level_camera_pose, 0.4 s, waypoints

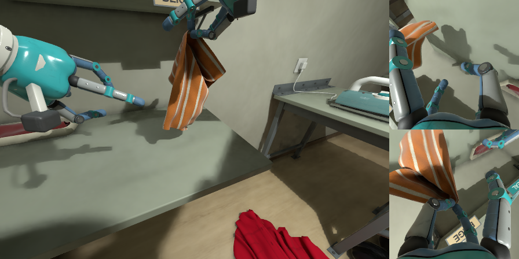R -4 -34 345, -69 58 44, -49 -82 31, 0, tips 0 -7 121, 76 0 122, 0 4 119, -76 0 122. L -185 88 257, 23 64 73, -20 76 -61, 40, tips 0 27 123, 96 0 109, 0 -26 123, -93 0 111. Base. Head -18 32. Camera 1017, 0 53 85, 100 0 0
R499492336431558544451418531000t500500500i500500500m500500500r500500500 L454522314523564573480576439040t500500500i500500500m500500500r500500500 B500500500 E500500

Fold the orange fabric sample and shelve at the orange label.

R500487334429556543453417530000t500523481i501500499m500472475 Li501500500r498500497 E500499
